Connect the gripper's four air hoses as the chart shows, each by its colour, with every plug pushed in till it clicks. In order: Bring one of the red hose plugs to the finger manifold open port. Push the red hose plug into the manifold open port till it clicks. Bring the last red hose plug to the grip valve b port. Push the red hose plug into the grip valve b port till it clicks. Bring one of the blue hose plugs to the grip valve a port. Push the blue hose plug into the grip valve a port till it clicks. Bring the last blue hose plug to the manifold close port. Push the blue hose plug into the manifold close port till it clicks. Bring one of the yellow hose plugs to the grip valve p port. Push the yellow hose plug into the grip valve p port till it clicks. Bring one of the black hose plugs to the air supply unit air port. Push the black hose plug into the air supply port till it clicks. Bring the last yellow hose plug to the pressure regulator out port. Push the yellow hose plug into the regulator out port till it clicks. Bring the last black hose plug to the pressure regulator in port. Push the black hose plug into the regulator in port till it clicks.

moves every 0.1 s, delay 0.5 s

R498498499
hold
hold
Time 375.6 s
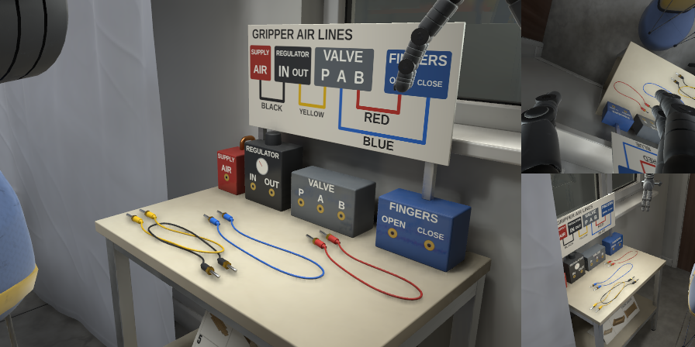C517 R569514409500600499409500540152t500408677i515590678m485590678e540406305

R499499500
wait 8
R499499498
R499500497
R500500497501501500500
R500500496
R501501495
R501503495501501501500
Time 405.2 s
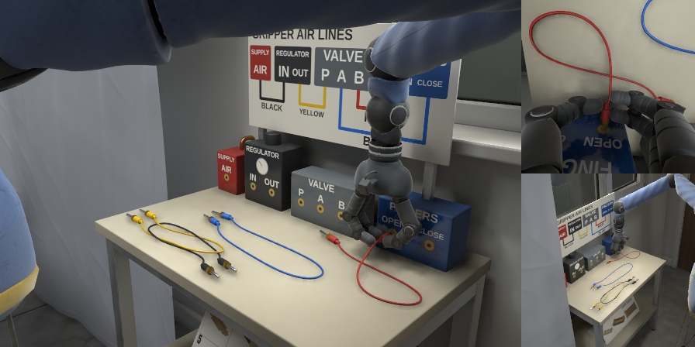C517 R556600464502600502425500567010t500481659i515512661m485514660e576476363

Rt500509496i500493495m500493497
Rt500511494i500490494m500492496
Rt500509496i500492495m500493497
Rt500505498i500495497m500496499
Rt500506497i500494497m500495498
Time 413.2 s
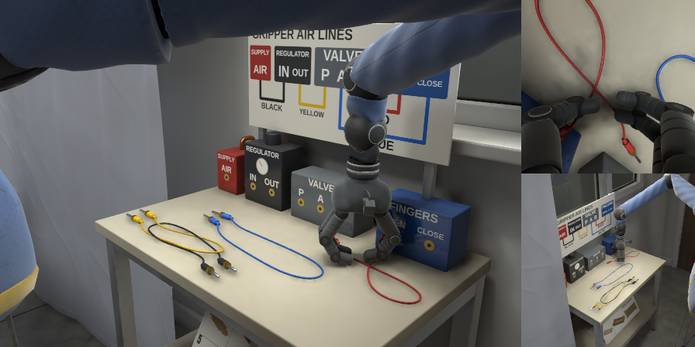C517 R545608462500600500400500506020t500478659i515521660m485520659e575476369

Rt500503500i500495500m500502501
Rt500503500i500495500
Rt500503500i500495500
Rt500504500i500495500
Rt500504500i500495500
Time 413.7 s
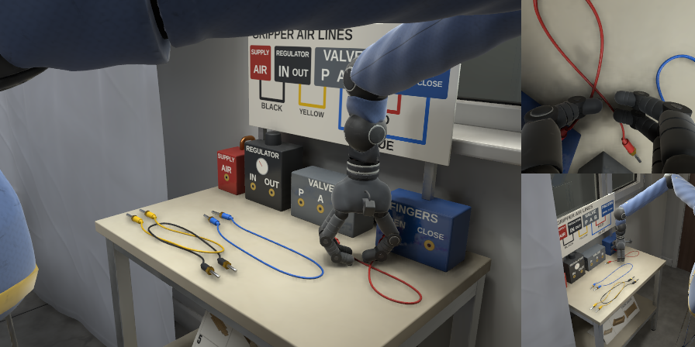C517 R545608462500600501400500506015t500481658i515518660m485518659e576477368

Rt500504500i500495500
Rt500504500i500495500
Rt500504500i500495500
Rt500501499i500499499m500500501
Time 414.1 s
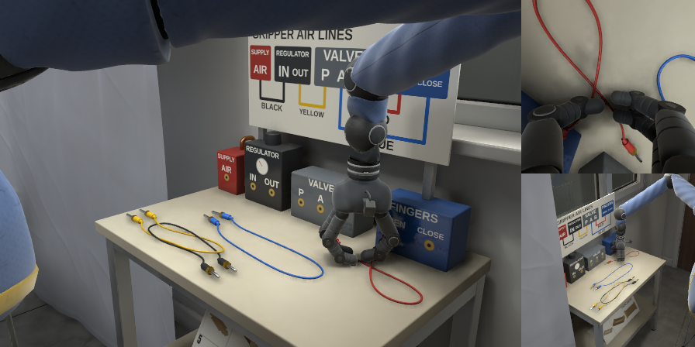C517 R546608462500600501400500506009t500484658i515512660m485518659e576477368

Rt500504498i500497498m500496500
Rt500507495i500495496m500493498
Rt500508495i500494496
Rt500507496i500495497
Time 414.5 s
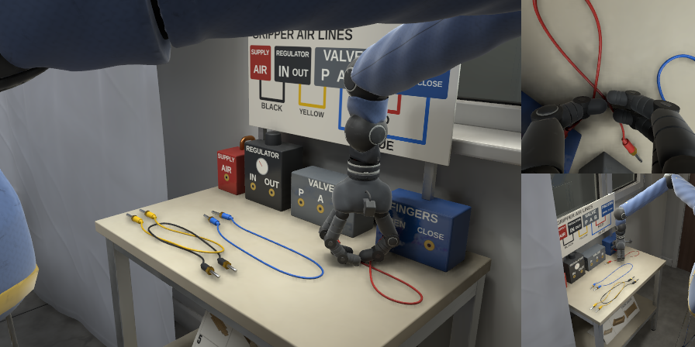C517 R546608462500600501400500506003t500487659i515506660m485519659e576477368

Ri500494497m500496499
R498500499t500507496
hold
R496497498t500508496i500493497
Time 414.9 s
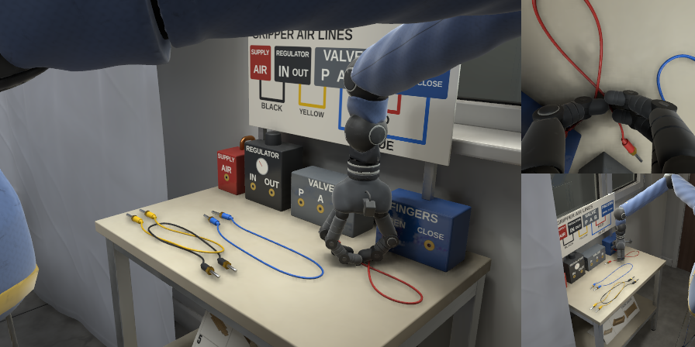C517 R546608462500600501400500506000t500489657i515503659m485517658e576477368

R491491498m500499500
R484487497
R477488496t500507496i500492496m500498500
R473492495i500494498
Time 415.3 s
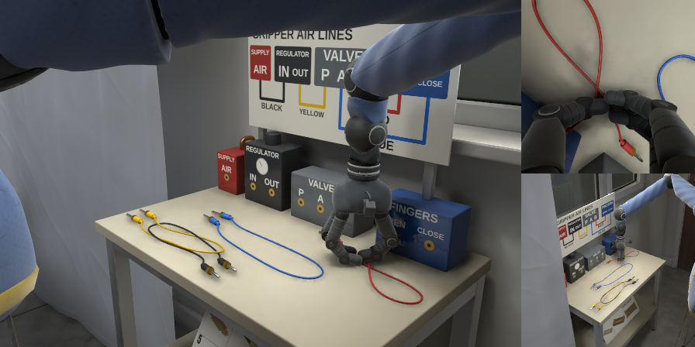C517 R546608462500600500400500506000t500490657i515504659m485511657e576477369

R471497495t500504498m500498500e499498507
R477501496t500505498
R489500498i500498497
hold
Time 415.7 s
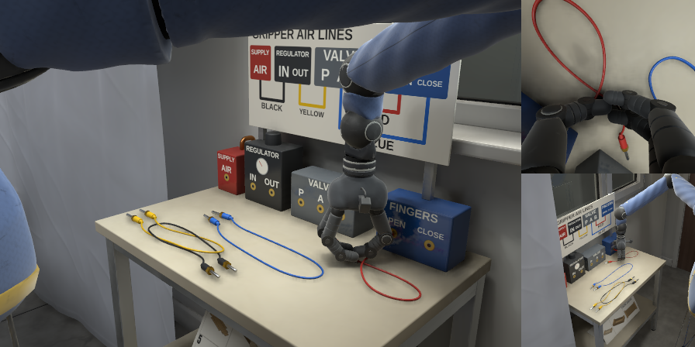C517 R542606462500600500400500506000t500495655i515501658m485510657e576476368

R499498499500500501500t500504498i500499497m500499500
R499499500t500502499i500498498m500500501
Rt500498501i500501500m500502502
Rt500496502i500503501m500503502
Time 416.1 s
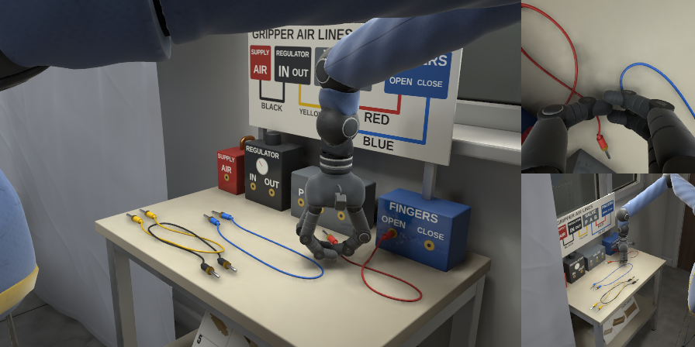C517 R532605460501600500400501506000t500495656i515501659m485509657e575475371

hold
Rt500495502i500505501m500503501
Rt500489502i500510501m500505501
Rt500484502i500515501m500508501
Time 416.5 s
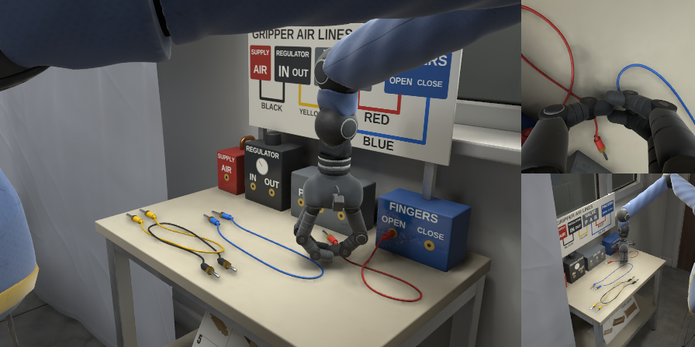C517 R531605459500600500400500506000t500496656i515504659m485509658e575475371

Rt500486500i500514500m500508500
Rt500491500i500509500
Rt500497500m500503500
Ri500501500
hold
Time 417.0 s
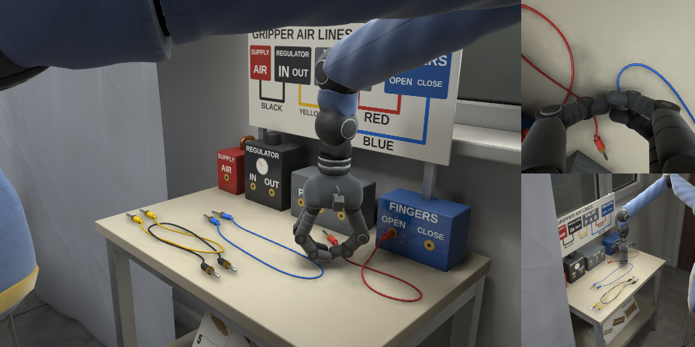C517 R531605459500600500400500506000t500490658i515509660m485514660e575475371

hold
Rt500501500i500499500
hold
hold
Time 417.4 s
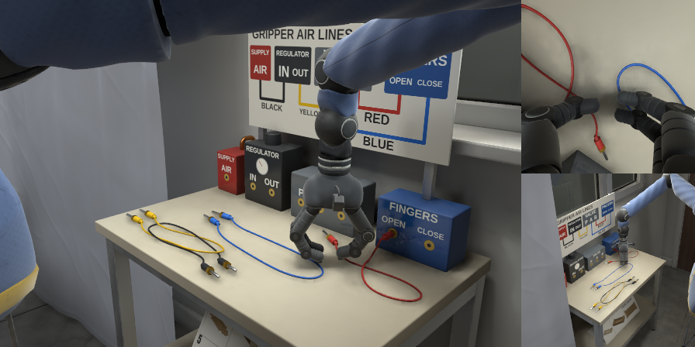C517 R531605459500600500400500506023t500476659i515522660m485521660e575475371

R499484501t500495500i500505500m500505500
R499469504500499500500t500487501i500513501m500514501
R497460513500497500500t500484507i500521513m500521513
R497460522500495499500t500481517i500515515m500515515e494480516
R496469534499494499500m500508512e492480529
R496482542499493500500i500506507m500506507e490487538
R496501539499495500500e491498538
R497514529500497500500e493506531
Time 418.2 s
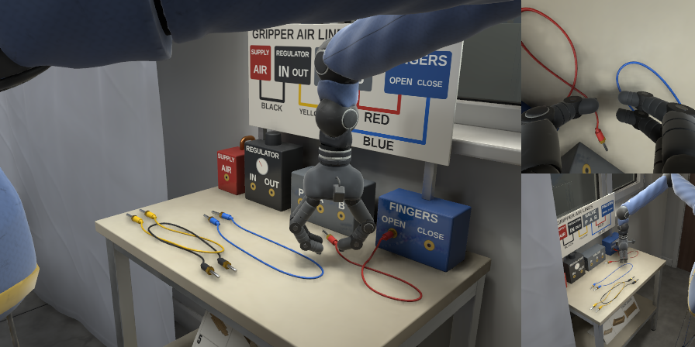C517 R531599460499600501400499505032t500472659i515526661m485526660e575473370

R498518516
R499515506501499499500t500499500
R499509500
hold
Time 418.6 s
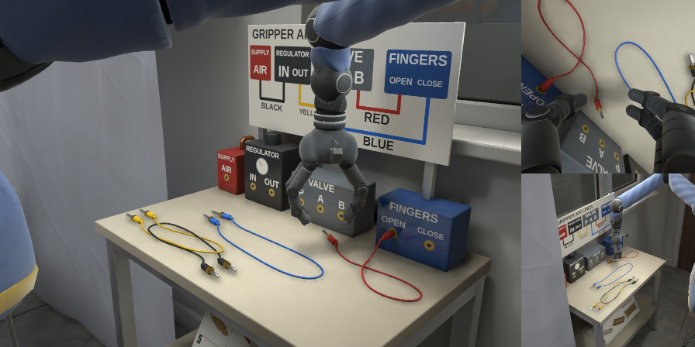C517 R530586474500600500400500497068t500453676i515543676m485543676e572465381

hold
hold
hold
hold
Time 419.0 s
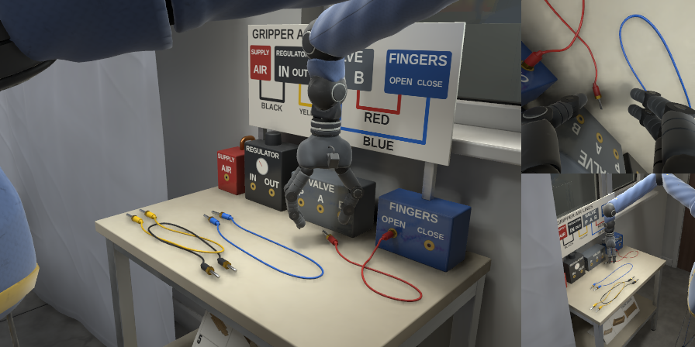C517 R530593482500600499400500494072t500453676i515547678m485547678e569467390

R499506500
R499513500
R499517500
R498515500
R498511499
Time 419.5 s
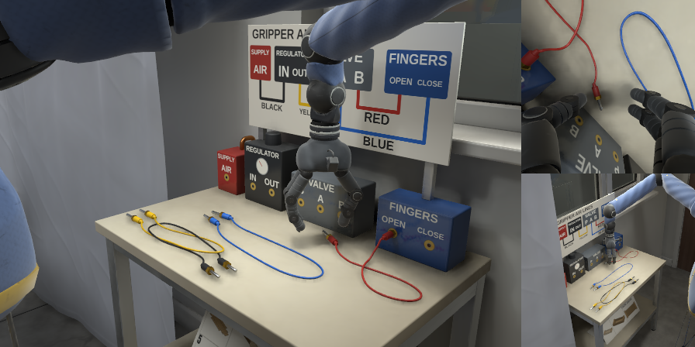C517 R529594482500600500400500494072t500452676i515547678m485547678e569468390

R498507499501500500500
hold
hold
hold
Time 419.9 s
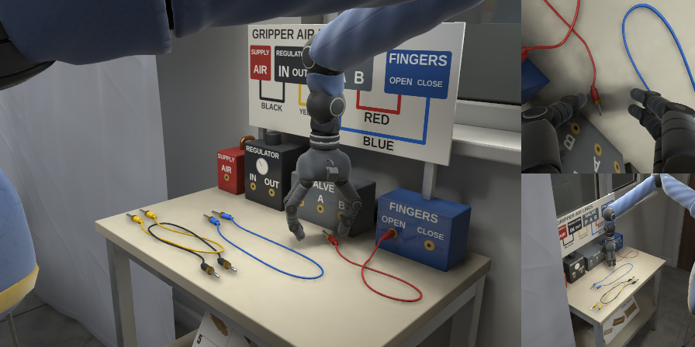C517 R530599483500600500400500494072t500452676i515547678m485547678e569471392

R499502500t500506491i500492487m500492488
R499506500t500511486i500488482m500488483e499503504
R499506499t500512484i500489484m500489484
R499504500t500510490i500490493m500490492
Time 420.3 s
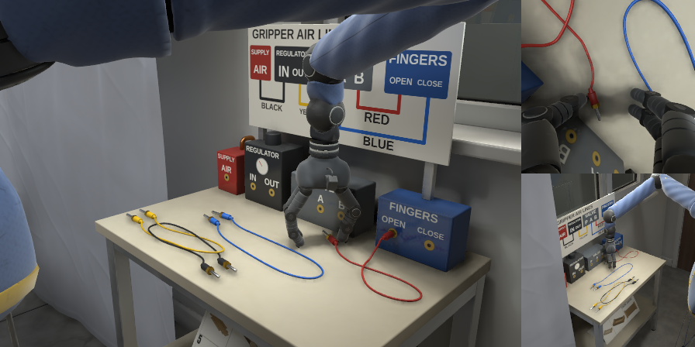C517 R529603483500600500400500494072t500452676i515547678m485547678e570473392

R499503500i500496498m500492497
R499502500i500495499m500495499
Rt500502500i500496500m500496500
R499500499t500495504i500498500m500499500
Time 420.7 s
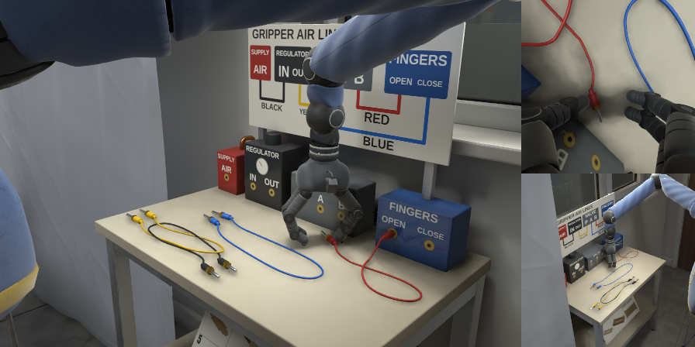C517 R529605483500600500400500494053t500461666i515536664m485536665e569473393

Rt500502499i500495499m500496499
R499500499t500503498i500499499m500499499
R499500500t500508496i500496499m500497499
R499501500t500503500i500501501m500501501
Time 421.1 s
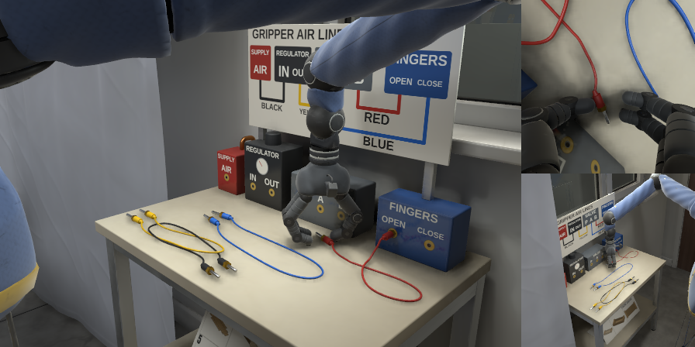C517 R529607483500600500400500494038t500468659i515529660m485528660e569474393

R499502500t500502500i500499500m500499500
R499502499t500499501i500501501m500501501
Ri500501500
R499500499
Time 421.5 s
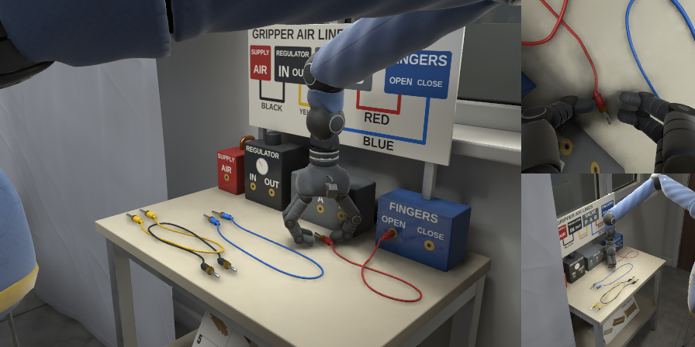C517 R529607483500600500400500494033t500470658i515526659m485525659e570474393

Ri500502501
Rm500501501
Rt500504501i500497501m500496501
R499500497t500505500i500496500m500495500
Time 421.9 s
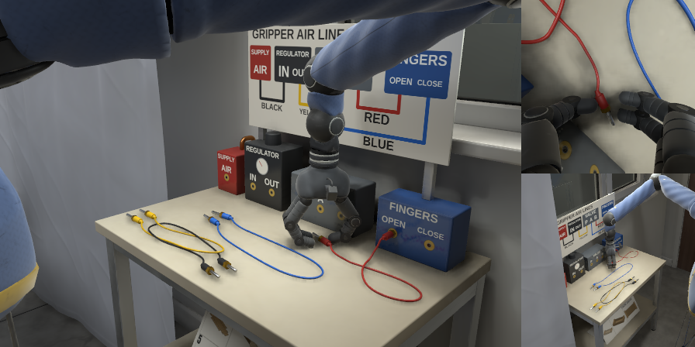C517 R529609483500600500400500494030t500473658i515525660m485525660e569475393

R499500495
R499500495t500504500i500495500m500495500
Rm500495500
Ri500496501
Rt500503500i500496500m500495500
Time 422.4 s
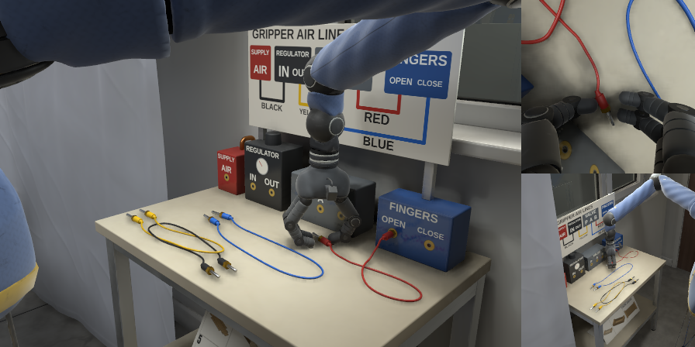C517 R529608483500600500400500494028t500474659i515524660m485524660e569475393

Rt500503500i500496500m500495500
Rt500499500i500496500m500501500
Ri500496500m500502500
Ri500496500m500502500
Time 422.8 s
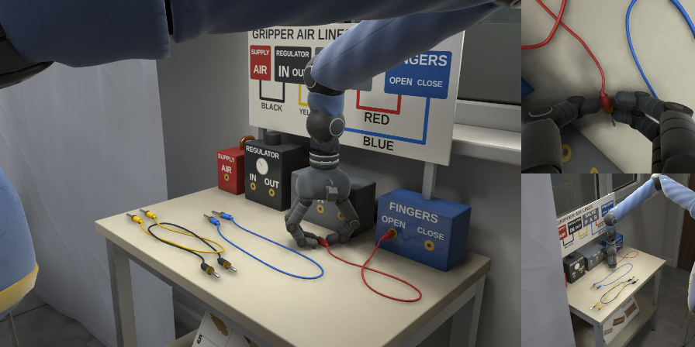C517 R529609481500600501400500494017t500479658i515519659m485518660e570475392

Ri500496501
Ri500496501
Rt500499501i500510501m500505501
R499498499t500489502i500522500m500514500
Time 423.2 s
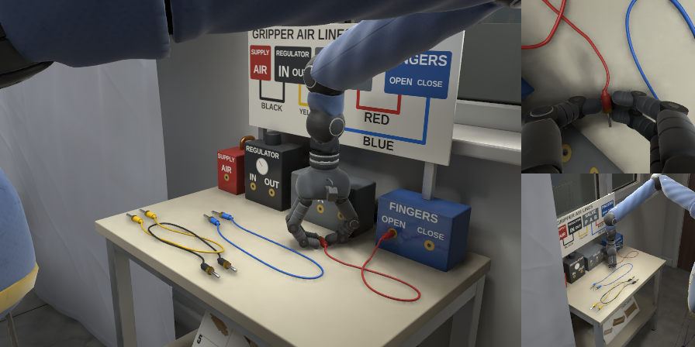C517 R529609481500600501400500494013t500480658i515514659m485515660e570475392

R499497499t500483501i500524499m500516500
R499495500t500482501i500522499m500514500
R499492500t500487500i500507500m500506500
R499486499t500498500i500500501
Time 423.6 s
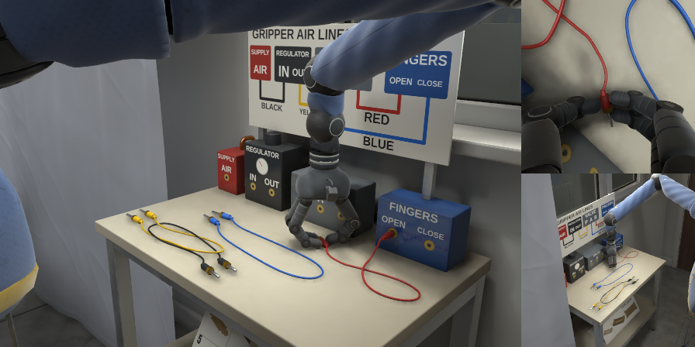C517 R529609481500600500400500494012t500479658i515510660m485516660e570475392

R499481499t500505499i500496501
R499477500e499488497
R499478500t500504500
R499485499
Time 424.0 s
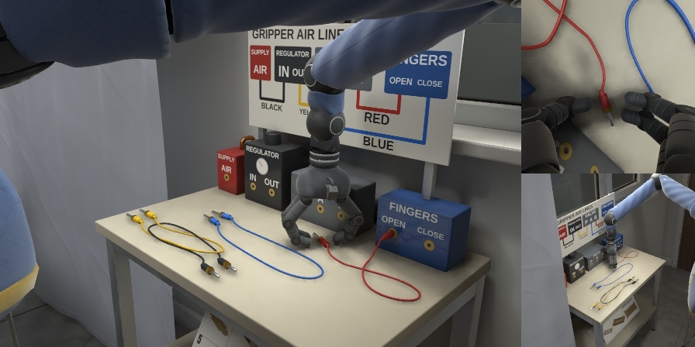C517 R529608481500600500400500494050t500462659i515536659m485532660e570475392

hold
R499499500
hold
hold
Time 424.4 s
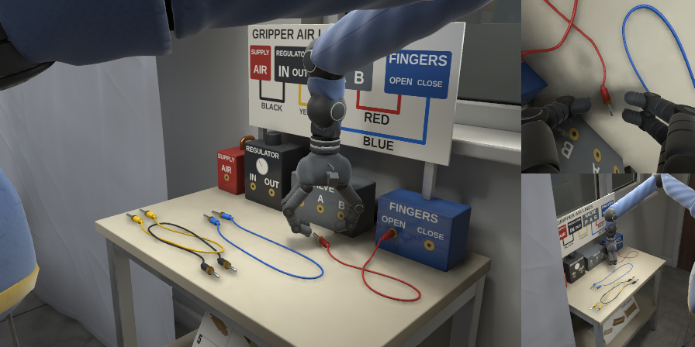C517 R530600481500600501400500494046t500465658i515533660m485533660e570471390

hold
hold
hold
R501505497500498500500t500503500i500495500m500495500
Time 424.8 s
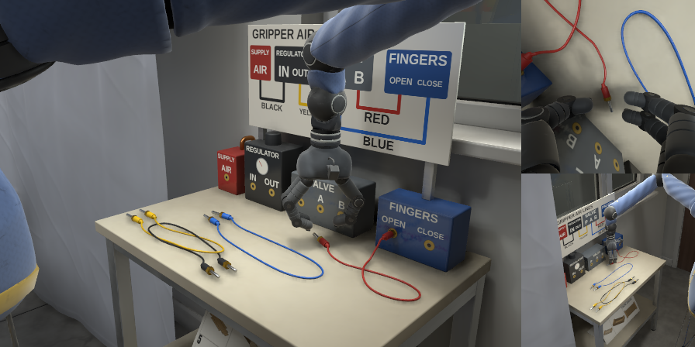C517 R530598481500600500400500494045t500466659i515533660m485533660e570469389

R502511495500496500500
R502515496500497500500t500506500i500495500m500495500
R500515499t500501500i500500501m500499500
R499514500t500503499i500499500m500499500
R499512500t500499500
R499508499t500501499i500498499m500498499
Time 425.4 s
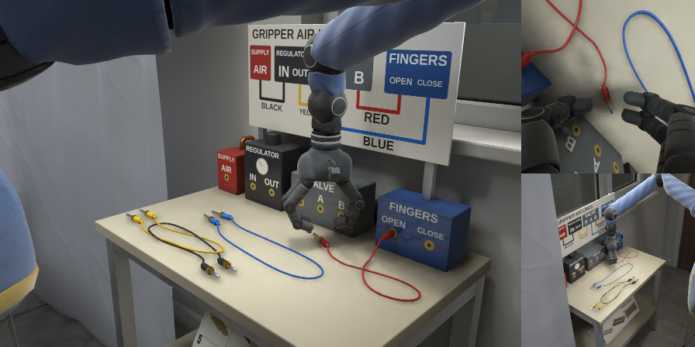C517 R530600480500600500400500492041t500467659i515531660m485531660e570470389

R499505499t500502500i500498500m500498500
R499502499t500501500i500499500m500499500
Rt500501501
Rt500501500i500499500m500499500
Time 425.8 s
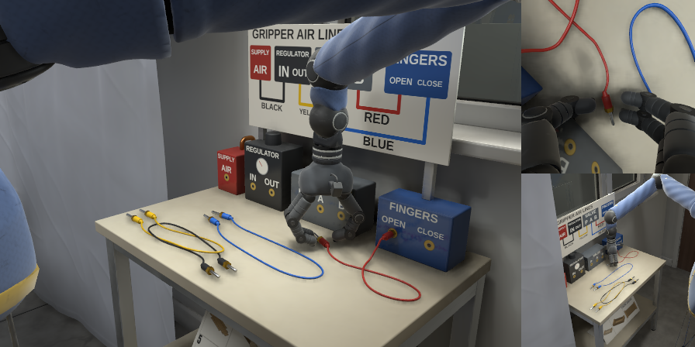C517 R531606480500600500401500490035t500470658i515528660m485528660e570474390

Rt500503499i500498499m500498499
Rt500504498i500496499m500496499
Rt500504499
Ri500497500
Rt500502500i500498500m500498500
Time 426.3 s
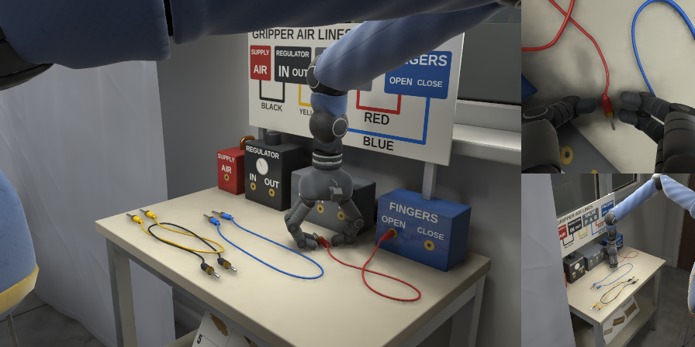C517 R531609480500600500401500490032t500472658i515526659m485526660e570475391

Rt500502500i500498500m500498500
Rt500502500i500498500m500497500
Rt500503500i500497500
Rm500497500
Rt500503500i500497500
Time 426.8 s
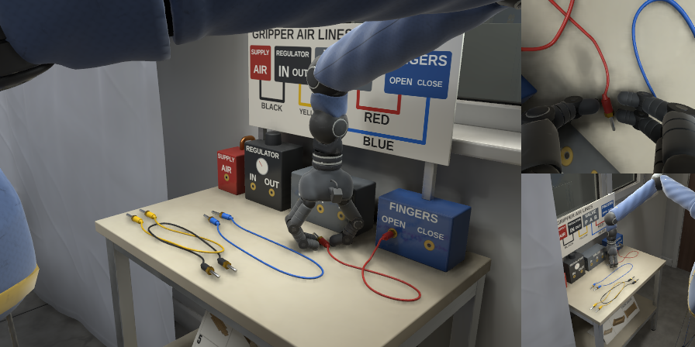C517 R531609480500600500401500490024t500476657i515523658m485523659e570476391

Rm500497500
Rt500503499i500498500
Ri500498500m500497499
Rt500503499i500498500
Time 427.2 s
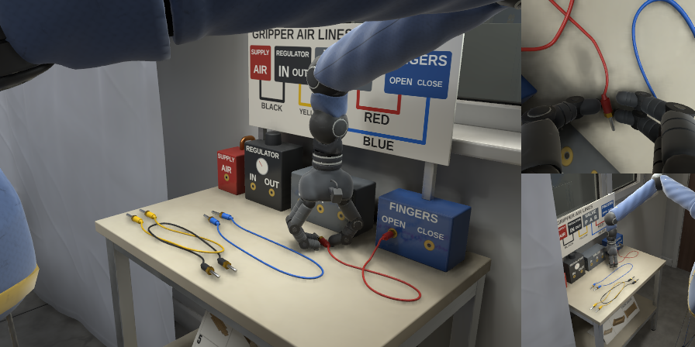C517 R531609480500600500401500490020t500478657i515520658m485520659e570476391

Rt500502500i500498500m500497500
Rt500502500i500498500m500497500
Rm500498500
R499498500t500500499i500501500m500500499
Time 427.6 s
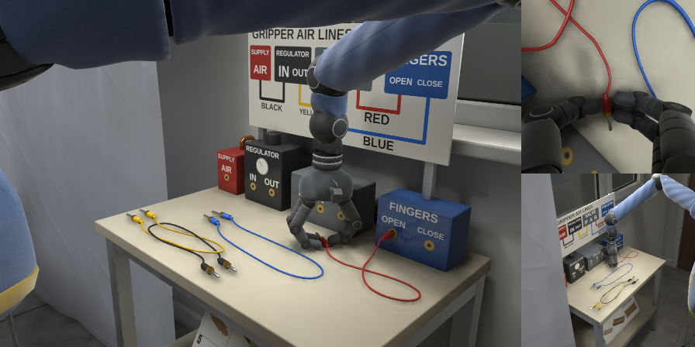C517 R531609480500600500401500490015t500481657i515517658m485518659e570476391

R499496500t500499500m500502500
R499494500t500497500i500503500m500503500
R498492499t500496500i500504500m500504500
R498487499t500493500i500507500m500506500e499493500
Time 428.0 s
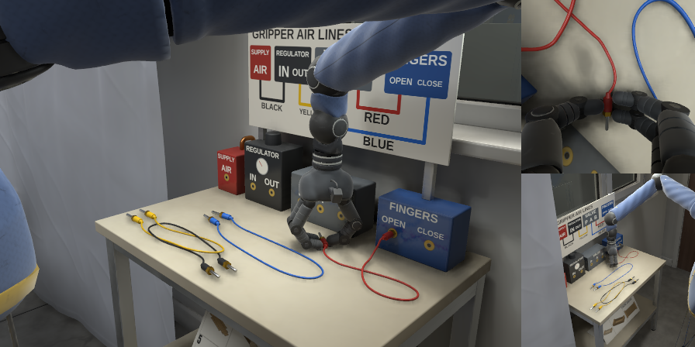C517 R531609480500600500401500490011t500483657i515515658m485517659e570476391

R499481500t500487502i500514501m500512500
R499477501t500488503m500511501
R499478499i500509501
R499485499m500504501
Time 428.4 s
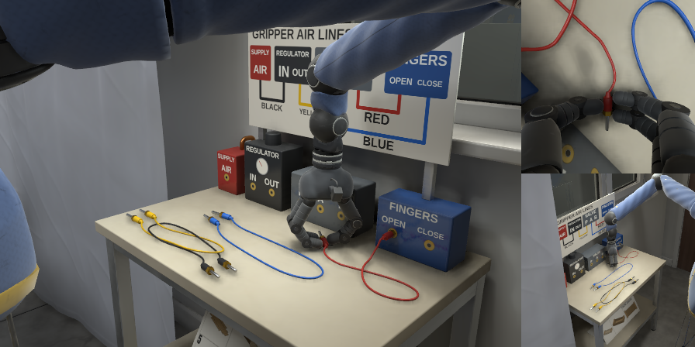C517 R531608480500600500401500490014t500481657i515516658m485518659e570475390

R499493500t500499500
Rt500500499
Rt500500499
hold
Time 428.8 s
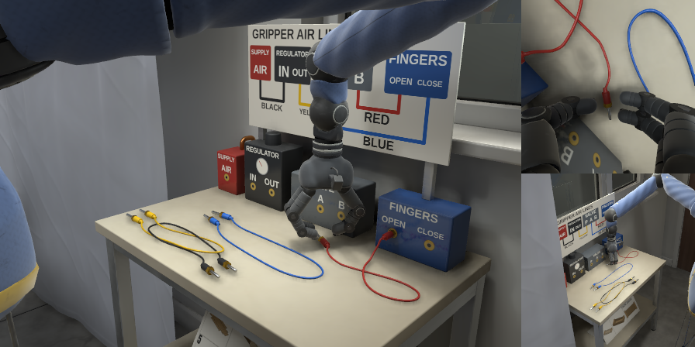C517 R531601480500600501401500490037t500469658i515528659m485529659e570471389

hold
hold
hold
R499505500t500506500i500496500m500495500
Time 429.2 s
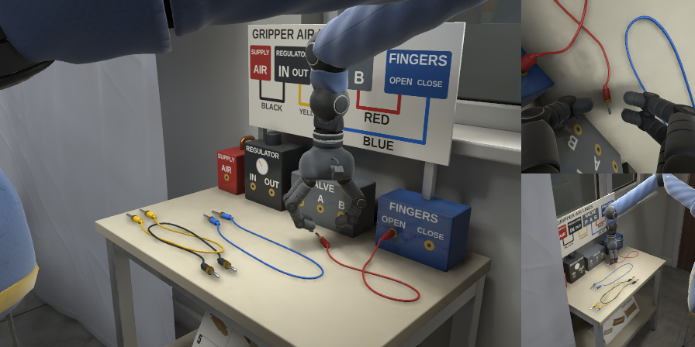C517 R531598480500600500401500490044t500466659i515532660m485532660e570470388

R500512499499499499500
R500516499i500496500m500495500
R500516500500500500500t500499500i500500501m500499500
R499514499t500500499i500499500m500499499
R499511499t500501500i500497500m500498500e500505502
R499507499t500500499i500499500m500499500
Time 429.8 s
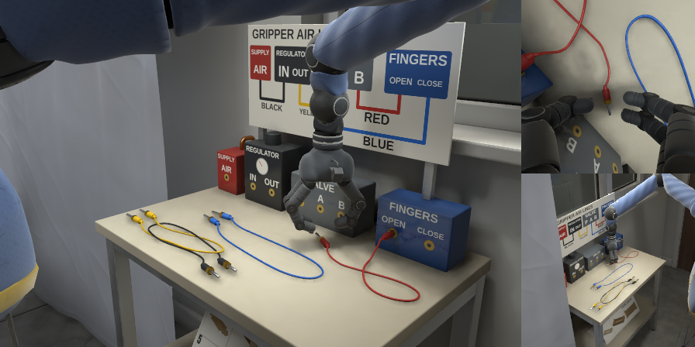C517 R531600480500600500401500490039t500469659i515530660m485530660e570470388

R499505500t500502499i500497499m500497499
Rt500501500i500499500m500499500
R499500499t500502500i500498500m500499500
R499500499t500504500i500497500m500498500
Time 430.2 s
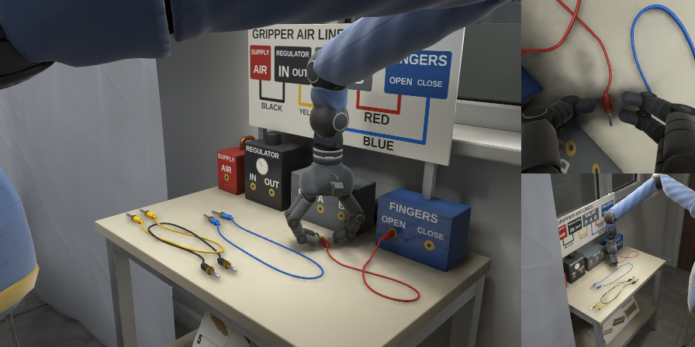C517 R531607480500600499401500489034t500471658i515528660m485527660e570474391

Rt500504499m500497499
Rt500504499i500497499
Rt500503499m500497499
Ri500498500
Rt500502500i500498500m500498500
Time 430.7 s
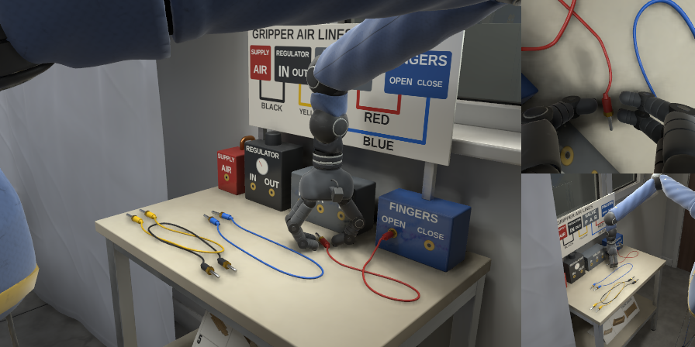C517 R531609480500600499401500489030t500473658i515525659m485525659e570475391

Ri500498500m500498500
Rt500502500i500498500m500498500
Rt500502500i500498500m500498500
Rt500502500i500498500m500498500
Rt500502500i500498500m500498500
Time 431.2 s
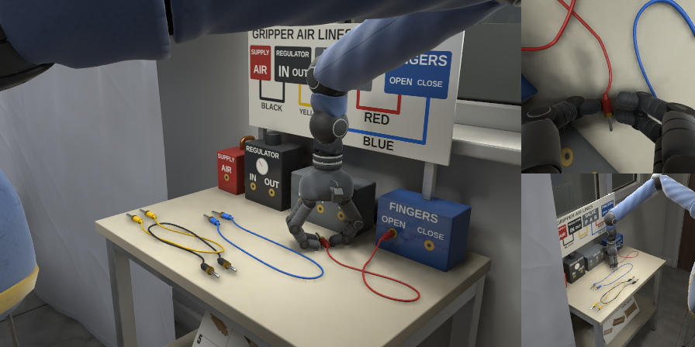C517 R531609480500600499401500489021t500478656i515521658m485521658e570475391

hold
Rt500502500i500498501m500498501
hold
Rt500502500i500498500m500497500
Rt500503500i500498500m500497500
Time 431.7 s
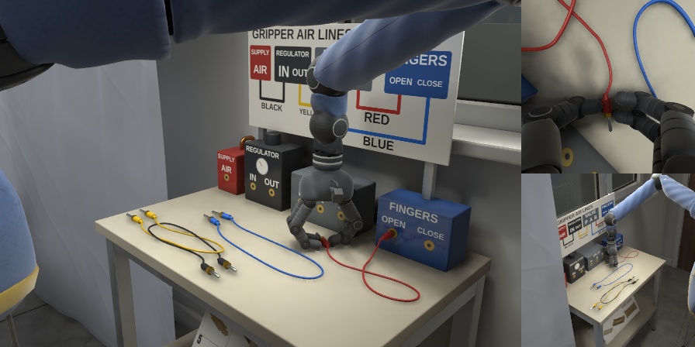C517 R531609480500600499401500489017t500480657i515519658m485519658e570475391

Ri500498500m500497500
Ri500498500m500497500
Rt500503499i500497499m500496499
Rt500506497i500495498m500494498
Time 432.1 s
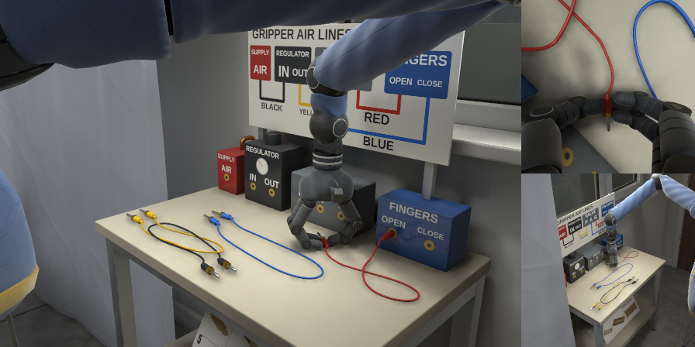C517 R531609480500600500401500489014t500482657i515517659m485518659e570475391

R499498499t500507497i500495498
Rt500508497i500494498m500493498
R499498500t500506497i500495498m500494498
Rt500505498i500496499m500495498
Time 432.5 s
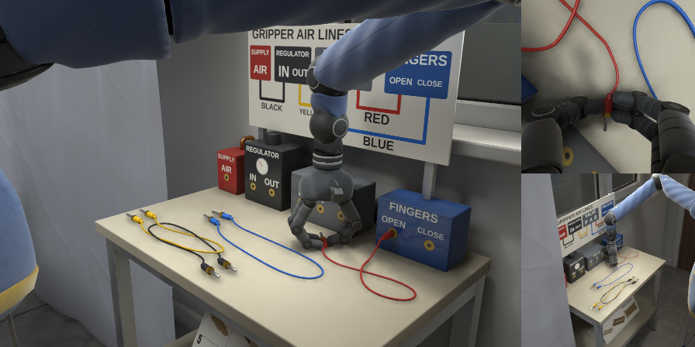C517 R531609480500600500401500489010t500483657i515515659m485516659e570475391

R499498500
hold
Rm500494498
R499497500
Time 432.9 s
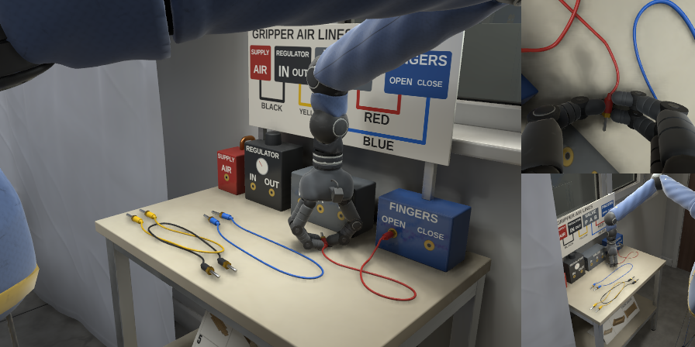C517 R531609480500600500401500489008t500484657i515514658m485515659e570475391

R499493499
R498488499
R498481499
R497477500
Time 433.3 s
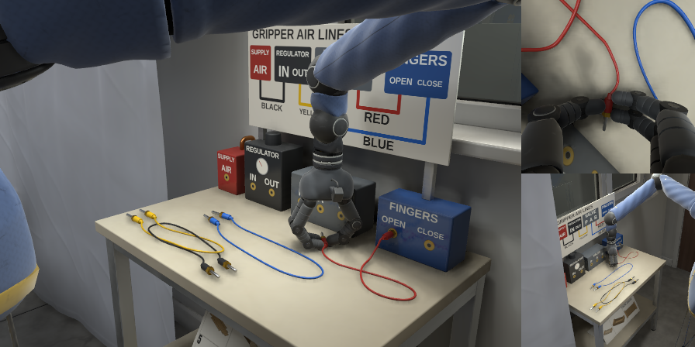C517 R531609480500600499401500489008t500484657i515514659m485515659e570475391

R495477499
R493480498
R495487499
hold
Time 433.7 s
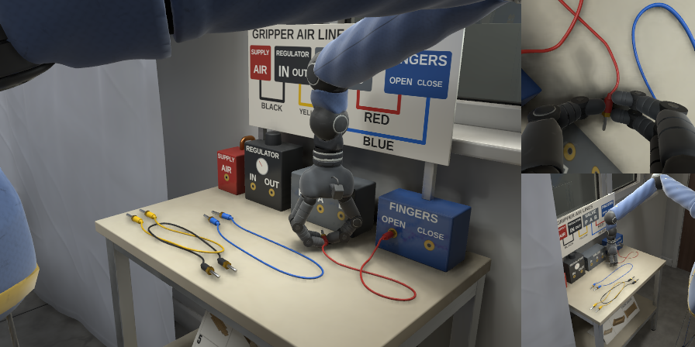C517 R531606480500600500401500489008t500484658i515514659m485515660e570474390

hold
hold
hold
R491498495499516500500e500500501
